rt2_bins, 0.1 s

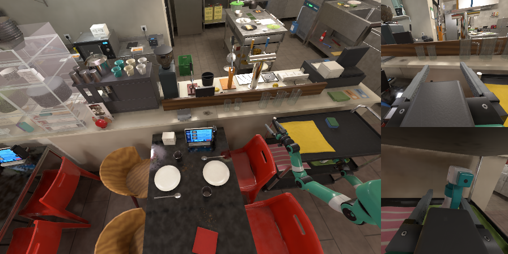R 532 -291 704, 98 -17 -2, -17 -98 0, 59. L 651 315 1018, 98 17 -9, 17 -99 0, 80. Base. Camera -81 962 2026, 62 -1 -78, -10 -99 -7

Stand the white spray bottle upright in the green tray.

0 112 131 129 128 128 128 65 128 128 128 128 128 128 0 128 128 128
